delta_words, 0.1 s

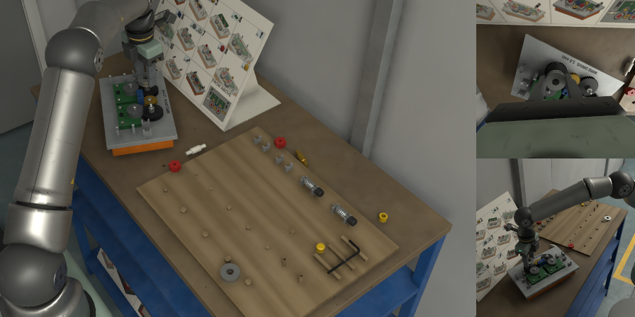R -232 941 1237, 0 100 0, 68 0 -73, 39. Base. Camera 1040, 0 71 71, 100 0 0

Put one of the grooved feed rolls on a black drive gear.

R down 4 close 11 B500500500
